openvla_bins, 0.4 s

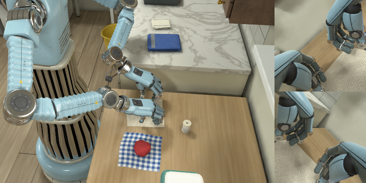R 44 113 1167, 0 71 71, 97 -17 17, 34, tips 16 64 127, 25 114 127, 6 114 127, -11 115 122, -28 118 106. L 46 25 1256, 0 71 71, -96 -19 20, 34, tips 16 -64 127, 25 -114 127, 6 -114 127, -11 -115 122, -28 -118 106. Camera 939, 0 -71 -71

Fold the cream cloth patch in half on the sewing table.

127 141 141 128 128 128 81 128 128 128 128 128 128 128 128 128 128 128 128 128 128 128 128 141 140 128 128 128 81 128 128 128 128 128 128 128 128 128 128 128 128 128 128 128
